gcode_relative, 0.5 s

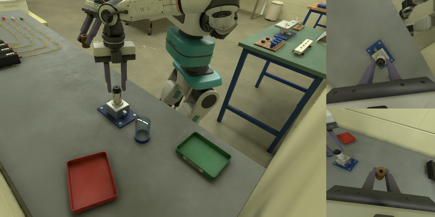R 563 17 1048, 54 47 -69, 66 -76 0, 32. L 485 293 979, 0 0 -100, -100 2 0, 40. Base. Camera 589 918 1417, -33 -69 -64, -93 36 10

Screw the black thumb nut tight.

T1 G91 G1 X0.0 Y0.0 Z0.0 A0.0 B0.0 C0.0 S28.1
T2 G91 G1 X0.2 Y-0.2 Z-0.2 A0.0 B-0.1 C64.2 S40.2
